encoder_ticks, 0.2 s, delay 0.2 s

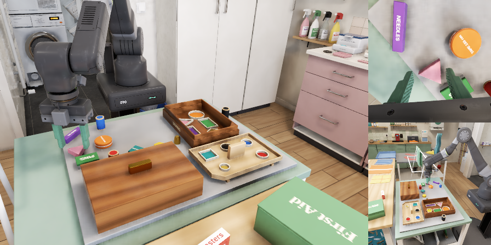R joints 24 49 75 0 56 4, 546 -292 45, 0 0 -100, 47 88 0, 54. Torso joints 455. Base. Camera 1202 -292 435, -79 39 -48, 43 90 2
2325,2609,2902,2048,2683,2088,54,455,0,0,2048

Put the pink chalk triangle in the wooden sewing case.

2326,2620,2905,2048,2668,2088,54,455,0,0,2048
